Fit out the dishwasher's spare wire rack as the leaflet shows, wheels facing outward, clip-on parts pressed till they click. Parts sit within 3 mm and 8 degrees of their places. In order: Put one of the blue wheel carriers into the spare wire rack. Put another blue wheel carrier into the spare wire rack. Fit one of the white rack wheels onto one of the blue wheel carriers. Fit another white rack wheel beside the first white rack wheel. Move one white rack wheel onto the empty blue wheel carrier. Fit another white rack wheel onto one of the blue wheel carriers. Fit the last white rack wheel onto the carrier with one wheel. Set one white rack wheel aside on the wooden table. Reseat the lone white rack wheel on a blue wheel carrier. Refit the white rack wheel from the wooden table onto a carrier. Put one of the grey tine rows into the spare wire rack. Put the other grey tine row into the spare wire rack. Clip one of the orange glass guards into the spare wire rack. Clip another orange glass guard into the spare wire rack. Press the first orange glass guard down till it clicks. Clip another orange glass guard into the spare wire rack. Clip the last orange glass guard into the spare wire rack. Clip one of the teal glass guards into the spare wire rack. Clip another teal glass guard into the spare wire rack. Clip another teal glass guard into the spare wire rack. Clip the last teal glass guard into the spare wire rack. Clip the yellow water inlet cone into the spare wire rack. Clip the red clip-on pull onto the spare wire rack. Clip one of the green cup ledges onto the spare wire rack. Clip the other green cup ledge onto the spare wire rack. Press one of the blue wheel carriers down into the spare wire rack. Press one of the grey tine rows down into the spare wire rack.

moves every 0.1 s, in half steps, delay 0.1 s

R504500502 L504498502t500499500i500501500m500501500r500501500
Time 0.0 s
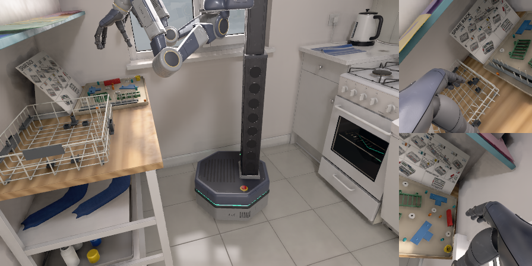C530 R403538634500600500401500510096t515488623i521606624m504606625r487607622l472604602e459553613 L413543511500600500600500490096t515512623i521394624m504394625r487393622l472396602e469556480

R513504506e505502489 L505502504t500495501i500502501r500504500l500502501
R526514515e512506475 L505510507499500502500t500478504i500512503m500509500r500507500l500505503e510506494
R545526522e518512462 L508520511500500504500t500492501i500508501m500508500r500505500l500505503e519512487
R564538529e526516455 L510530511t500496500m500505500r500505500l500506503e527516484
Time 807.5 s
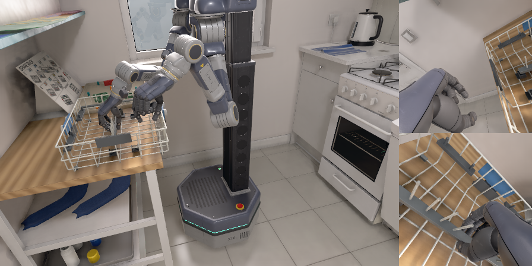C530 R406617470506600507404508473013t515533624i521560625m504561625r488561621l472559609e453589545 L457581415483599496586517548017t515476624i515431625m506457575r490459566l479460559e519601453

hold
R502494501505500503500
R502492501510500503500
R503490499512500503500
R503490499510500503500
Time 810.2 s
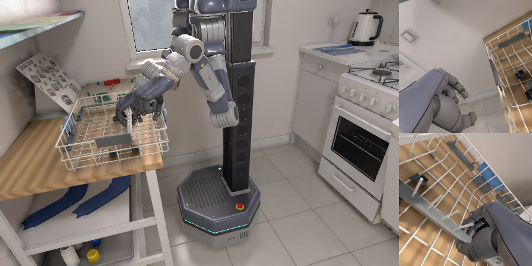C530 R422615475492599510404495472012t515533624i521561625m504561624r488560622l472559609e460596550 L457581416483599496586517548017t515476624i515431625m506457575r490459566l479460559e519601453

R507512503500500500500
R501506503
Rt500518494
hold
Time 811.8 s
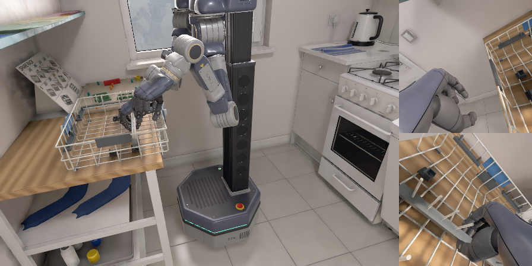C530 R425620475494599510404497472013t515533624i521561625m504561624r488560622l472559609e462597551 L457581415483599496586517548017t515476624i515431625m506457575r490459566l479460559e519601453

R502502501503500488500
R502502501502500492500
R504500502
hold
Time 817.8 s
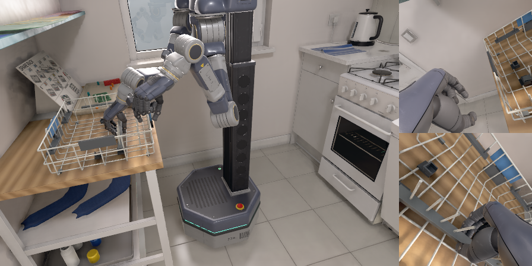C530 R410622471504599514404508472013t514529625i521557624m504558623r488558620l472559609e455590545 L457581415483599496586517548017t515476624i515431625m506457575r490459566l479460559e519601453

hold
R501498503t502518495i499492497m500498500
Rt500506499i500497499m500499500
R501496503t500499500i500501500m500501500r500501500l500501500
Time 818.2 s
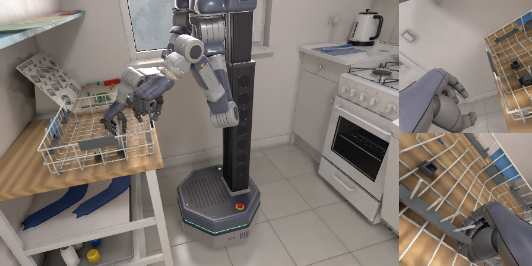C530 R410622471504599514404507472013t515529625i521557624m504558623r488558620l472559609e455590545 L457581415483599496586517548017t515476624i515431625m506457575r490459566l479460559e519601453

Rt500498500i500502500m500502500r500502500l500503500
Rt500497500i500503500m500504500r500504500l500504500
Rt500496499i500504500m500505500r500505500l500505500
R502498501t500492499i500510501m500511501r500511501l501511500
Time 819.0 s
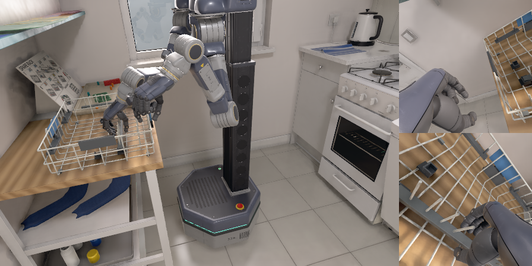C530 R410622471504599514404507472035t514520624i522571625m504570625r488572622l472574609e455590545 L457581415483599496586517548017t515476624i515431625m506457575r490459566l479460559e519601453

R503480504497500501500i499501500m501503501
R502460505493500501500t500501500
R502438505491500500500i500501500m500501500
R502422505488500501500
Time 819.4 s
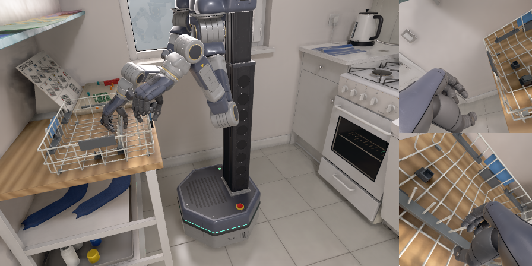C530 R410616472503599511404506472036t515521624i521572625m504573626r487572622l472575609e455590545 L457581415483599496586517548017t515476624i515431625m506457575r490459566l479460559e519601453

R493416514488498503500m500499500
R482420529490492502500e476494508
R470426539492488503500
R462436546494484504500
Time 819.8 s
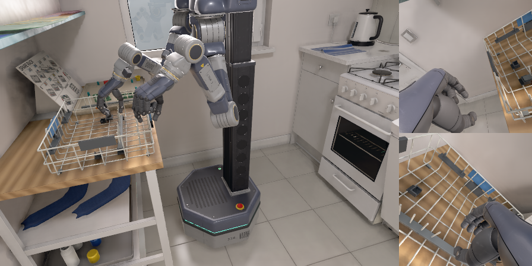C530 R408599475501600503405502468036t515521624i521572625m504572626r487572622l472575609e452589546 L457581415483598496586517548017t515476624i515431625m506457575r490459566l479460559e519601453

R461458557497478501500
R463480569498472499500
R464494574498468499500
R464498574500466500500
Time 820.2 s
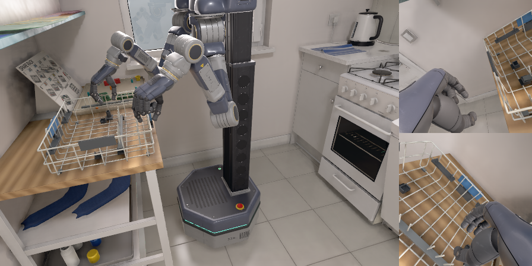C530 R399591488500600500413500451036t515521624i521572625m504572626r487573622l472575609e447591552 L457581415483599496586517548017t515476624i515431625m506457575r490459566l479460559e519601453

R463498571500466500500
R463498571500468500500
R463496571500468500500
R464496574500466500500
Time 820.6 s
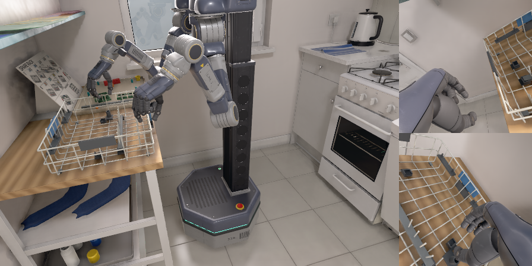C530 R391591503500600500427500431036t515521624i521572625m504572626r487573622l472575609e445594562 L457581415483599496586517548017t515476624i515431625m506457575r490459566l479460559e519601453

R465496572500466500500
R466498570500466500500
R471504570500468500500
R479510572500468500500
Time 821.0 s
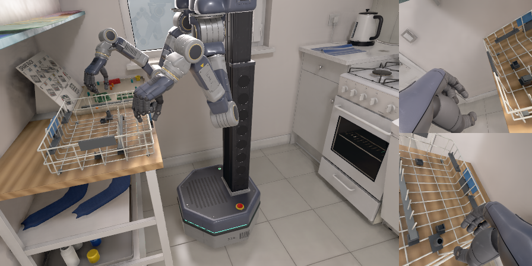C530 R383590518500600500447500415036t515521624i521572625m504572626r487573622l472575609e441593569 L457581415483599496586517548017t515476624i515431625m506457575r490459566l479460559e519601453

R483512572500466500500
R483512572500466500500
R481512573500468500500
R481512573500468500500
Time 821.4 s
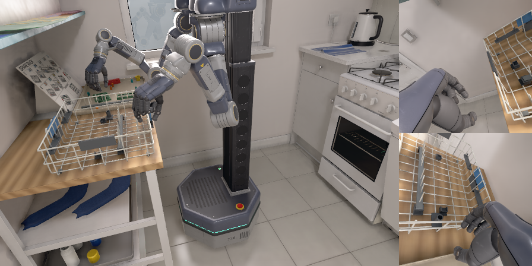C530 R379593534500600500470500405036t515521624i521572625m504572626r487573622l472575609e438593576 L457581416483598496586517548017t515476624i515431625m506457575r490459566l479460559e519601453

R481510571500466500500
R483510567500466500500
R487520558502468501500
R491532551502468501500
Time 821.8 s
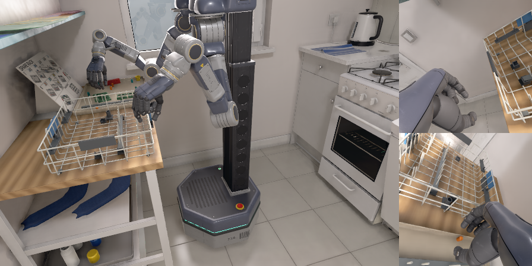C530 R374596549500600500495500400036t515521624i521572625m504572626r487573622l472575609e433589582 L457581416483599496586517548017t515476624i515431625m506457575r490459566l479460559e519601453

R494538546500466500500
R494542539500468500500
R499556526500476500500
R502566514500486500500
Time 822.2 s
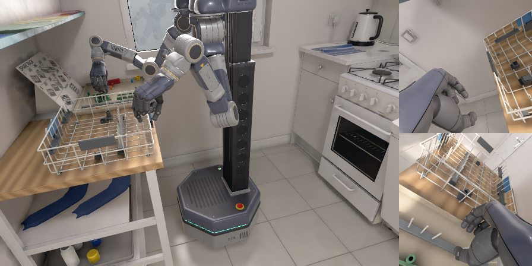C530 R373605558500600500519500402036t515521624i521572625m504572626r487573622l472575609e431587587 L457581416483599496586517548017t515476624i515431625m506457575r490459566l479460559e519601453

R503562508500492500500
R500546504
R501524503
hold
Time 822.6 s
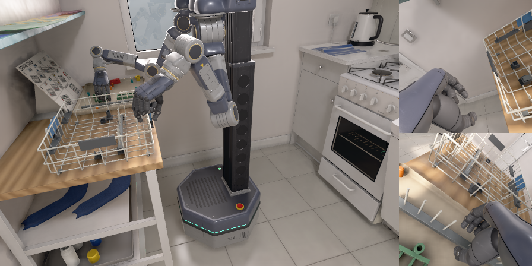C530 R373617559501600500524500403036t515521624i521572625m504572626r487573622l472575609e433590589 L457581416483599496586517548017t515476624i515431625m506457575r490459566l479460559e519601453

hold
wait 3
R501500498
hold
hold
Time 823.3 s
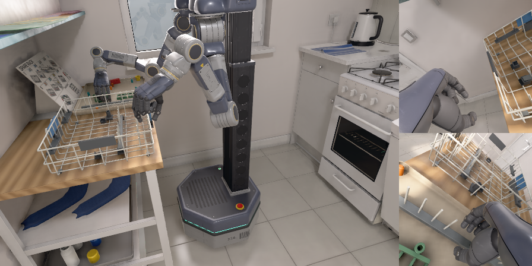C530 R373618559500600500524500403036t515521624i521572625m504572626r487573622l472575609e434590589 L457581416483599496586517548017t515476624i515431625m506457575r490459566l479460559e519601453

R502498501
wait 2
R502508501
R503520499t500501500m500499500r500499500l500499500
R503524499t500506499i500497499m500498499
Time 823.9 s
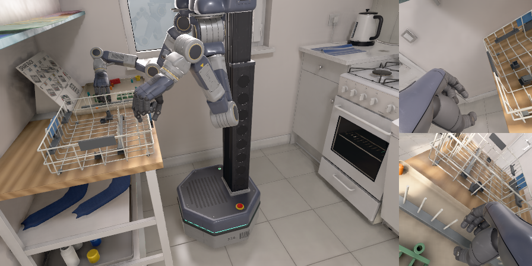C530 R373619559500600500524500403035t515521624i521572625m504572626r487572622l472575609e434590589 L457581416483599496586517548017t515476624i515431625m506457575r490459566l479460559e519601453

R503522499t500503500i500497500m500497500r500497500l500497500
R502518501t500504500m500499500r500498500
R502514501t500499500m500499500
Rt500499500
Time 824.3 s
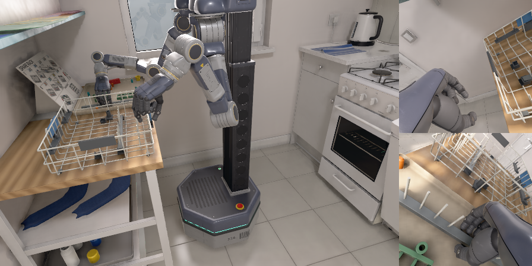C530 R373624558500600500524500403029t515526624i521570625m504570625r487570622l472572609e435591588 L457581416483599496586517548017t515476624i515431625m506457575r490459566l479460559e519601453

hold
Rt500502500i500497500m500497500r500497500l501497500
Rt500504500m500499500
Rt501511498i499494499m500497499
Rt501516496i499490498m500496499
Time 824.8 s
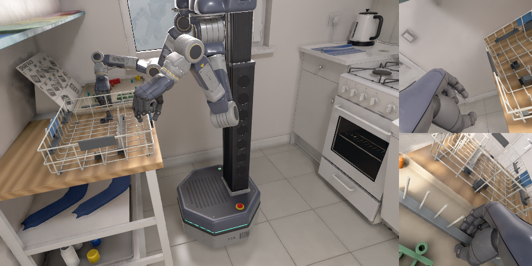C530 R373624558500600500524499403026t515526624i521569625m504568625r487568622l473570609e435591588 L457581416483598496586517548017t515476624i515431625m506457575r490459566l479460559e519601453

R503504504t501514496m500495499r500495500l500495500
Ri500493498r500494500l500494500
Ri500492498m500496499
R503502504t501509497r500497499l500497500
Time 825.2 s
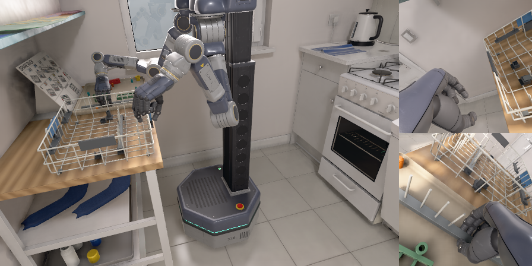C530 R373624558500600499524499403014t516535622i520564625m504565624r487564622l473565610e435591588 L457581416483599496586517548017t515476624i515431625m506457575r490459566l479460559e519601453

Rt501510497i500492498
hold
Rl500499500
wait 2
R504496502
R504490502
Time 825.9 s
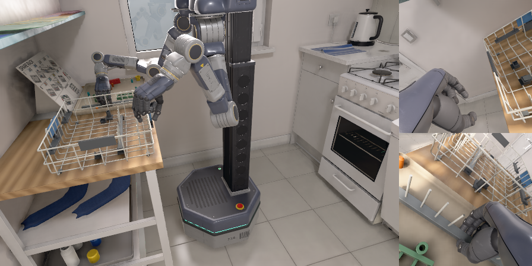C530 R373624558500600500524499403013t516535623i521563625m504564624r487563622l472562610e435591588 L457581416483599496586517548017t515476624i515431625m506457575r490459566l479460559e519601453

R502478501t500512496i500492498
R500466500
R500460500
R502456501500502500500
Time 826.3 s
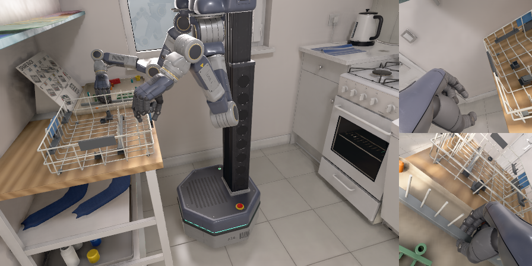C530 R373620558500600500524500403013t516535623i521563625m504564624r487563621l472562610e434591588 L457581416483599496586517548017t515476624i515431625m506457575r490459566l479460559e519601453

R500440500
R501428498500506500500
R503432490500518500500
R505442480500528500500
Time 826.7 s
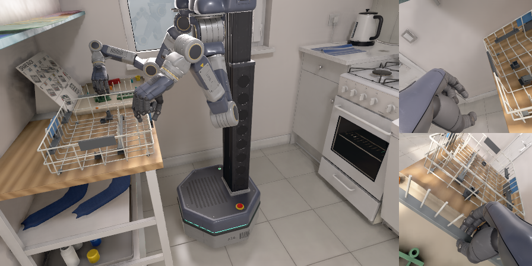C530 R373607558500600500522500402013t516535623i521563625m504564624r487563621l472562610e431588588 L457581416483599496586517548017t515476624i515431625m506457575r490459566l479460559e519601453

R506448474500532500500
R507452468500532500500
R507462459500532500500
R507474448500532500500
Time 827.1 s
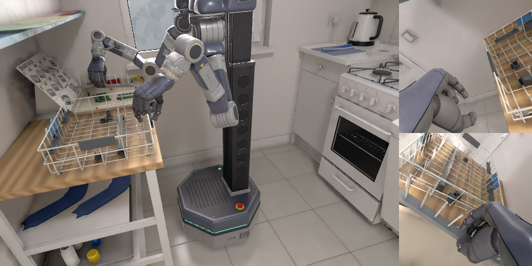C530 R374596552500600500499500400013t516535623i521563625m504564624r487563621l472562610e431588585 L457581416483599496586517548017t515476624i515431625m506457575r490459566l479460559e519601453

R509478444500534500500
R510478443500534500500
R512482439497532501500
R514488438496532503500
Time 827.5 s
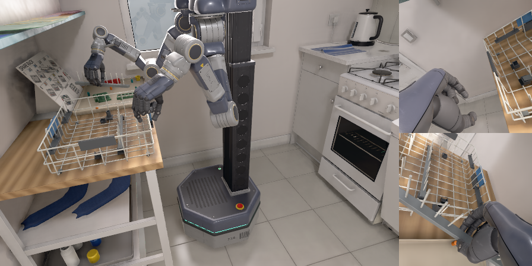C530 R375590540500600500474500403013t516535623i521563625m504564624r487563621l472562610e433589579 L457581416483599496586517548017t515476624i515431625m506457575r490459566l479460559e519601453

R515494436496532505500
R515496436495532506500
R517498437495532506500
R517498437496532505500
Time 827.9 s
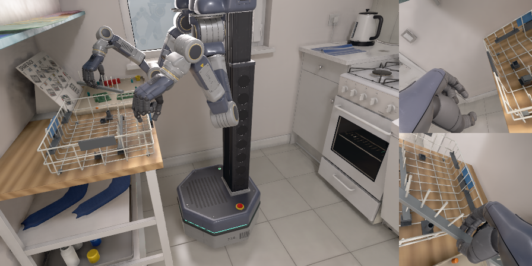C530 R378589526497600498452497413013t516535623i521563625m504564624r487563621l472562610e438592573 L457581416483599496586517548017t515476624i515431625m506457575r490459566l479460559e519601453

R517498437496532505500
R517498437495532506500
R515498436495532506500
R516496434496532505500
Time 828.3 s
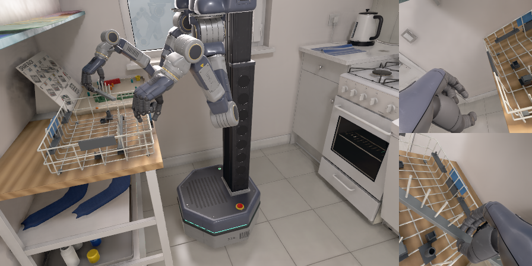C530 R381589511493600496432492427013t516535623i521563625m504564624r487563621l472562610e443594568 L457581415483599496586517548017t515476624i515431625m506457575r490459566l479460559e519601453

R519498434496530505500
R520502430496530505500
R522506426496528505500
R524506427496528505500
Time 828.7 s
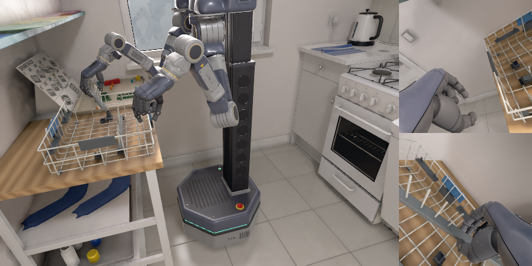C530 R384589496488599495417488445013t516535623i521563625m504564624r487563621l472562610e445593560 L457581415483599496586517548017t515476624i515431625m506457575r490459566l479460559e519601453

R526506428496528505500
R524508427496526505500
R521516433496520505500
R520530441496516503500
